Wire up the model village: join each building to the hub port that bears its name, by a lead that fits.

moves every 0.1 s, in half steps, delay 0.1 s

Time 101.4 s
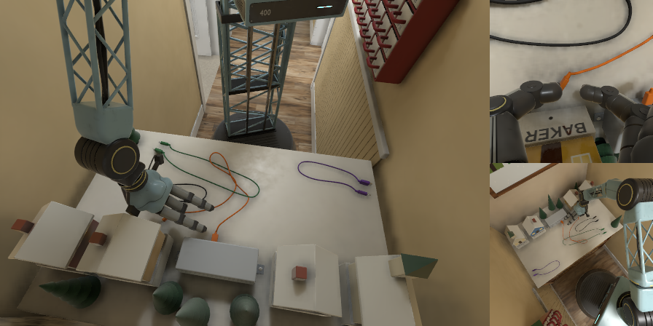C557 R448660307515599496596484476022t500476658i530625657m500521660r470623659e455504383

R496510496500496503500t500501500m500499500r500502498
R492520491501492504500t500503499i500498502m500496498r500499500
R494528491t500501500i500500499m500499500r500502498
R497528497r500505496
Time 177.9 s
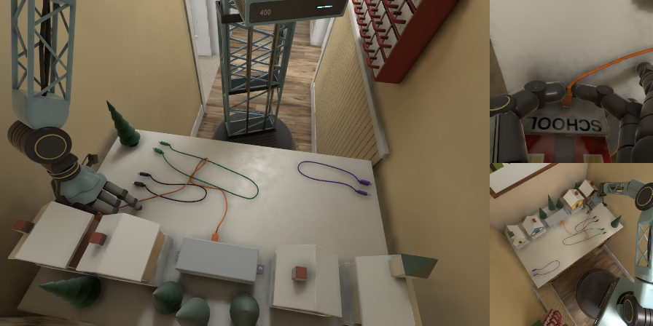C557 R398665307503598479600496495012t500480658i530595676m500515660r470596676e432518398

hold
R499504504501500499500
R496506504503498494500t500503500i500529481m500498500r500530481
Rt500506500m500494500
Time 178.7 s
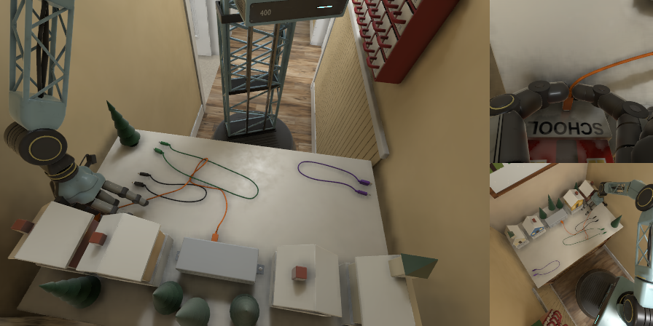C557 R398665308506598480600493496003t500485659i530624658m500511661r470623658e431520399

Rt500501499m500498499
Rt500505498i500498502m500494496r500499500
Ri500496504r500498502
Ri500494505r500497502
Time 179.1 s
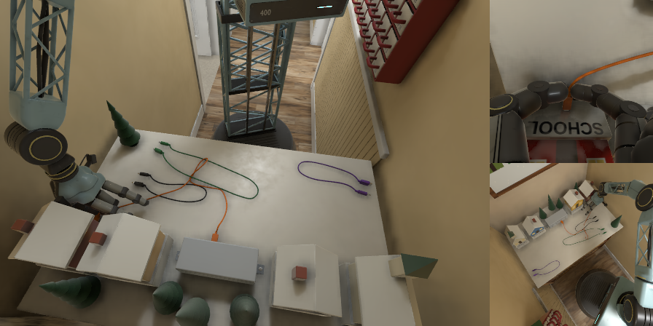C557 R397665308506598480600493496001t500484658i530624657m500509661r470623659e431520399

Ri500493506r500499501
hold
Ri500495503r500501499
Ri500498501
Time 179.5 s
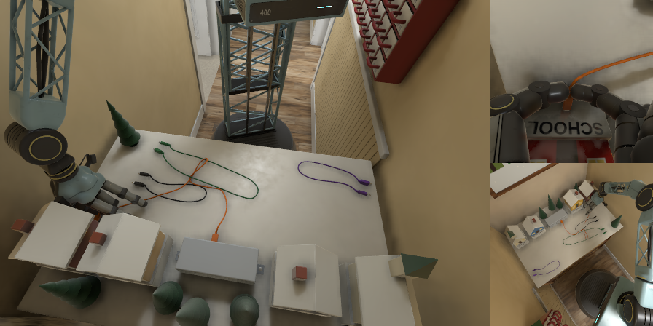C557 R397665308506598480600493496000t500485658i530617663m500509661r470618663e431520399

Ri500498501
R501500499r500498501
Rr500497502
Rr500497502
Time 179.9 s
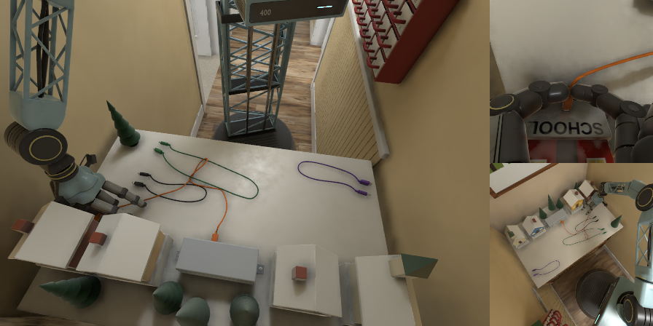C557 R397666308506598480600493496000t500485658i530614665m500509661r470617664e431520399

Rr500497502
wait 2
R501500496
R500498492
R500498492
R499498490
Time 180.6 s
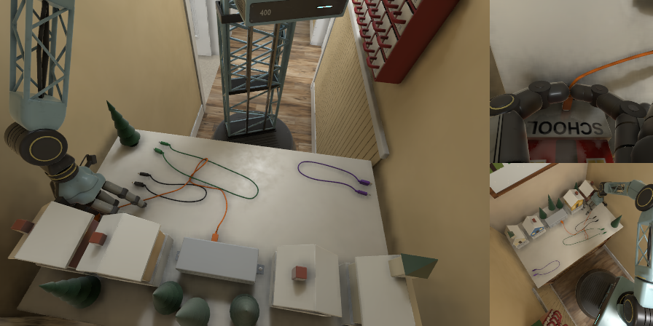C557 R398666308506598480600493496000t500485658i530614665m500509661r470613666e431521399

Ri500499501
R502498487t500504498r500499501
R502496487i500498502m500493496r500498502
R502494487t500505497i500496502r500497502
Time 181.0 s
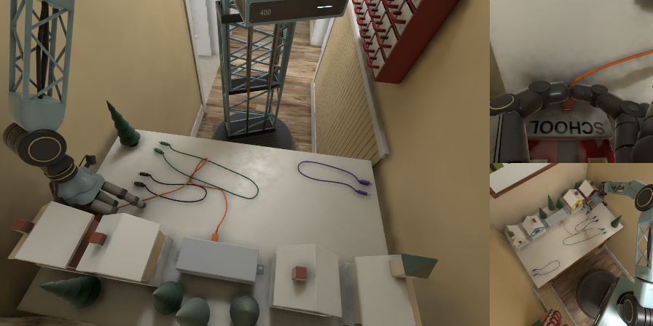C557 R397666307506598480600493496000t500485658i530613666m500508660r470613666e431521399

Ri500496503m500492495r500496502
R503494489t500506497i500496502m500491495r500497502
Ri500496503r500496503
R502494490i500495503m500490494r500495503
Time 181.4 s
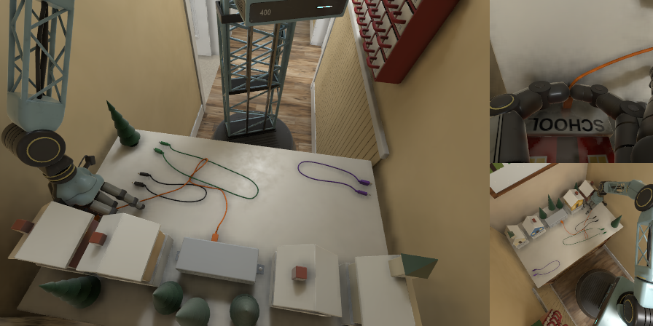C557 R397665307506598480600493496000t500486658i530609669m500508660r470609669e431521398

R500494489t500507496i500495503m500489494
Rr500496502
R499496490t500506497i500496502m500490495r500496502
Rt500504498i500499500m500494497r500499500
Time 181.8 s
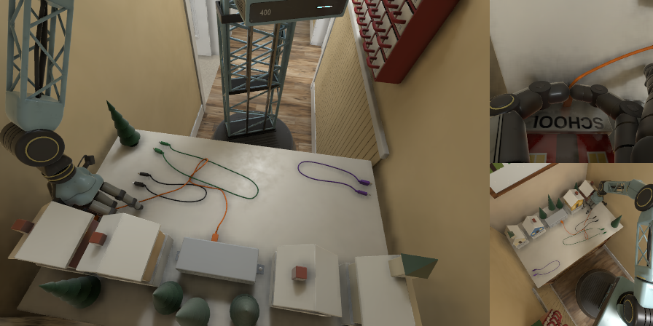C557 R397664306506598480600493496000t500486658i530604672m500508660r470604672e431521398

Ri500504497m500495498r500504498
Rt500503498i500508495r500508496
hold
Rt500504498m500493497
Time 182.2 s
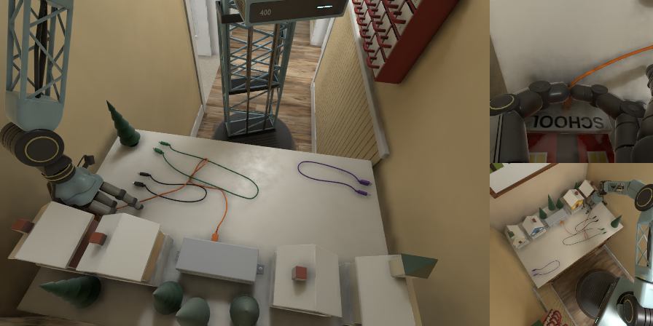C557 R397664306506598480600493496000t500486658i530607669m500508660r470608670e431521398

Rt500505498i500501500m500492496
R500496492t500504498i500501500m500494497r500501499
R503496494t500499499i500507496m500501498r500507495
R501498496t500494500i500513491m500509500r500512491
R501498496t500492500i500512490m500512500r500513490
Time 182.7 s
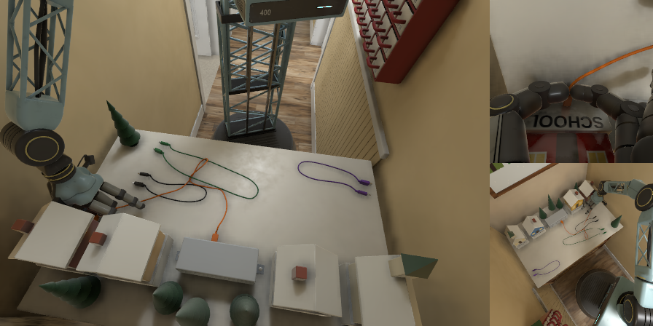C557 R397664306506598480600493496001t500485658i530615666m500509659r470614666e431520398

Rt500492500i500506494m500511501
Rt500494500i500505496r500504496
Rt500497500i500503497m500502500
Rt500499500r500502498
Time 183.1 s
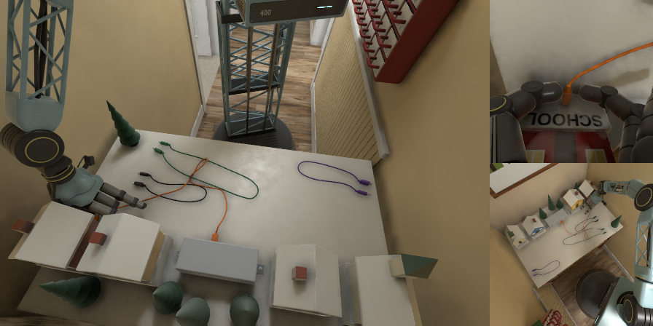C557 R398664306506598480600493496021t500476658i530620661m500521660r470623659e432520398

Rt500501500i500505496r500504496
R499498504i500505496
hold
Ri500503497
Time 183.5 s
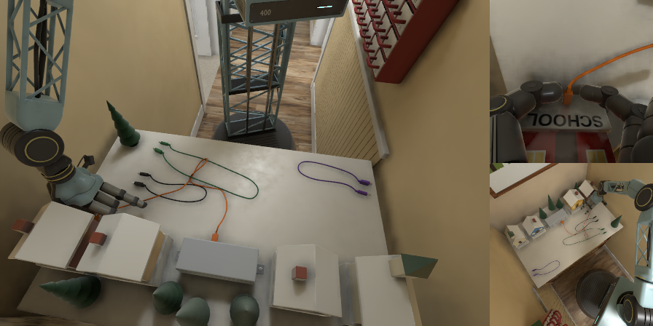C557 R397664306506598480600493496021t500477658i530622659m500521660r470622660e432520398

Rr500505496
hold
R500496503t500502500i500501499m500498500r500502498
R501478513501502501500i500500501m500498499
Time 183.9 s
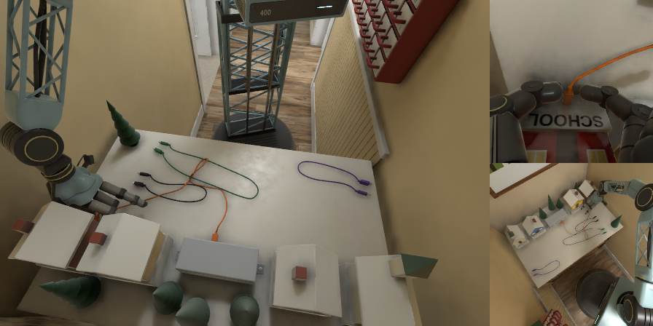C557 R397664306506598480600493496021t500477658i530624657m500521660r470625657e431520399

R505460528504504501500t500504498i500495504m500494497r500495504
R521456553513514502500t500500499i500499500m500499500r500499500
R535466570520528503500t500502499i500499501m500496499r500498502
R545478566521542502500t500499501i500505496m500502502r500503498
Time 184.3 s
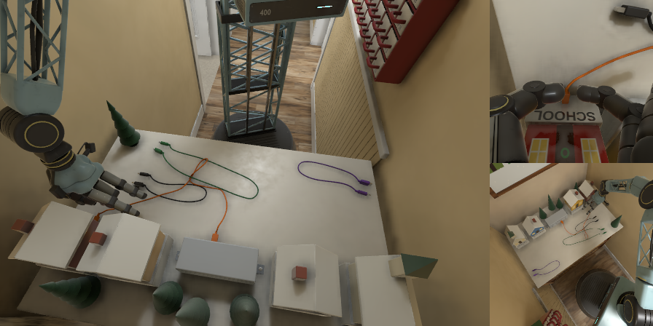C557 R400657314504599485599495489014t500479657i530618662m500517659r470622659e434511400

R545488557517552500500
R542496546513556499500i500504496
R541500536508558500500
R538502527507558499500i500503497m500501500
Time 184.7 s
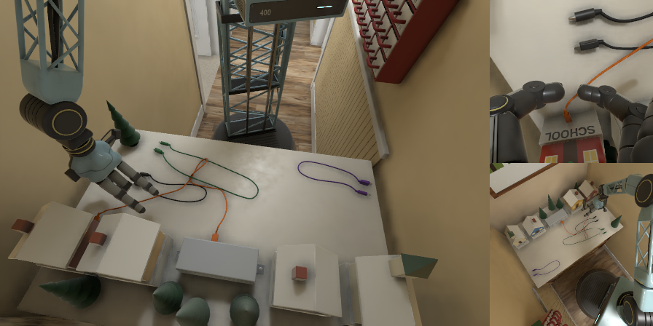C557 R408655326500600494588497453016t500479657i530622659m500518660r470625657e445498395

R535504524507558499500i500505496
R528504517504558499500
R527506510504558499500i500502498
R524506507504558499500
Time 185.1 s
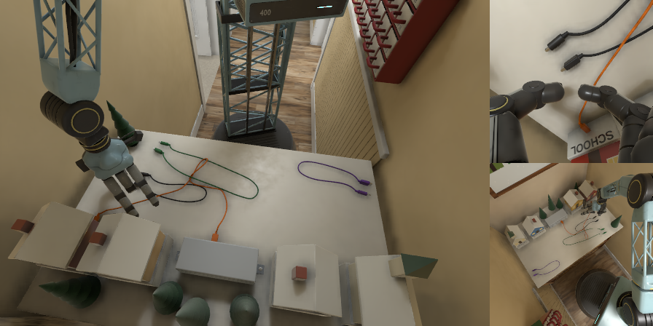C557 R415655330499600498561499420017t500479658i530625657m500519660r470625657e454494390

R520508503503558500500
R517506500503556500500
R516506499501552499500
R513504499501542499500
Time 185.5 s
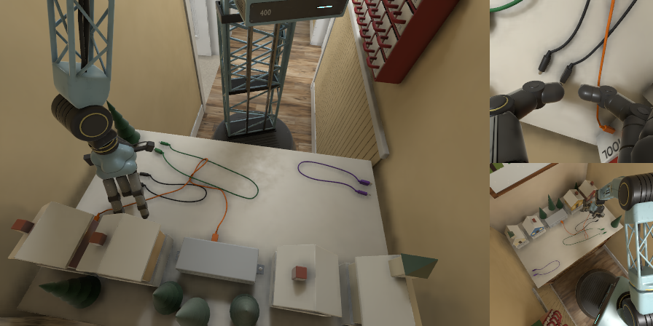C557 R419657331499600500523500403017t500479658i530625657m500519660r470625657e461494384

R510502502501530499500
R507500501500516500500
hold
hold
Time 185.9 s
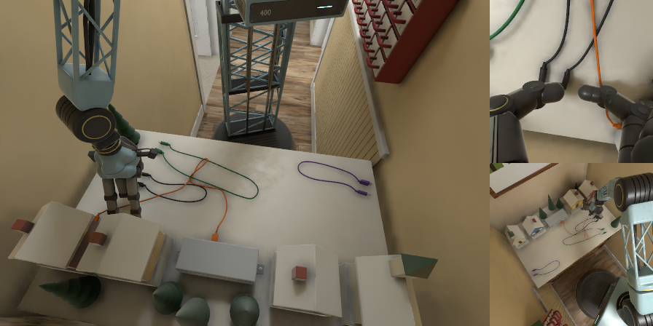C557 R420657331500600500504500400017t500479658i530625657m500519660r470625657e465494381

R499500501
R499502501
R496514504
R493528507
R496534507
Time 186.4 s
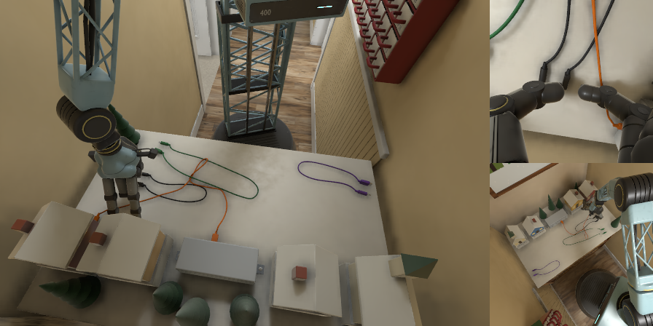C557 R420658331500600500504500400017t500479658i530625657m500519660r470625657e464494381

R497530503500500500500
R503524500
R503518500
R501510499
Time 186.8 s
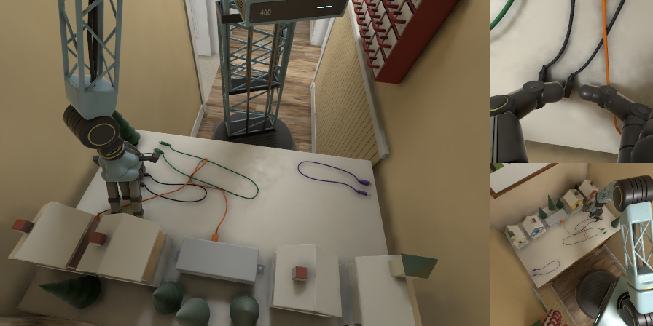C557 R419664332500600501504501400017t500479658i530625657m500519660r470625657e462499380

R501504499
hold
hold
hold
